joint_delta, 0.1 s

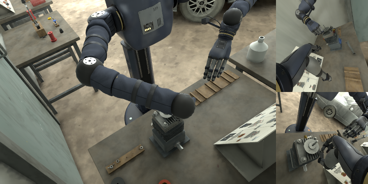R joints 96 33 -107 71 136 -88 -102, 520 -166 216, -4 -3 -100, -71 71 1, 2, tips 17 34 106, 18 58 108, 7 45 64, -10 42 57, -22 42 52. L joints 83 57 -86 126 82 -43 9, 440 76 248, 3 -19 -98, -47 87 -18, 96, tips 15 14 122, 21 -109 123, 4 -109 124, -13 -109 121, -28 -107 100. Torso joints 701. Base. Camera 896 -456 894, -63 25 -74, 52 84 -16

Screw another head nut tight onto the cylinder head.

R500499499501497502501498t500503498i501496498m500500500r500500500l500500500 Lt500500500i500500500r500500500l500500499 B500500500
